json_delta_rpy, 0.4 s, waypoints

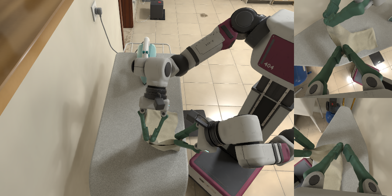R 625 -152 1086, 55 41 -73, 59 -81 -1, 2. L 558 -89 1073, 26 -63 -73, -79 -57 22, 2. Camera 858 88 1642, -45 -49 -75, -74 68 0

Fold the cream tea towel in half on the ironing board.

{"right": {"position": {"x": 40.4, "y": 39.6, "z": -60.6}, "rotation": {"roll": 0.2, "pitch": -0.5, "yaw": -0.1}, "grip": 0.00}, "left": {"position": {"x": 39.3, "y": 37.9, "z": -57.9}, "rotation": {"roll": 3.0, "pitch": -7.6, "yaw": 2.6}, "grip": 0.00}}
